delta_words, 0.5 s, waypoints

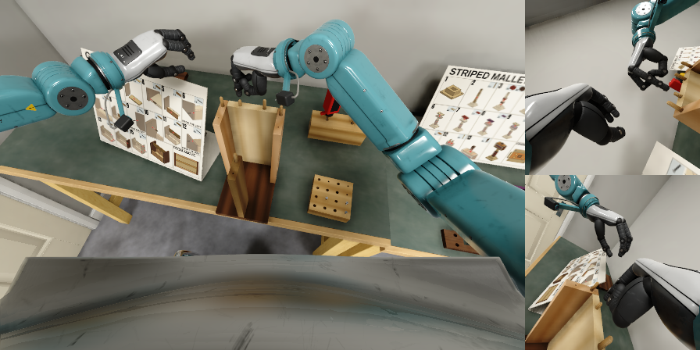R -51 371 411, -32 94 12, -75 -33 57, 0, tips 21 45 80, 17 47 124, 6 44 74. L -171 323 450, 42 65 64, -62 72 -33, 21, tips 15 -29 124, 21 -65 126, 4 -65 126. Base. Head 0 62. Camera 1478, 0 88 47, 100 0 0

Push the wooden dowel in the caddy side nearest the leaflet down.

R left 27 up 7 near 1t500500500i499501501m500500500 L right 0 open 1t500500500i500500500m500500500 B500500500
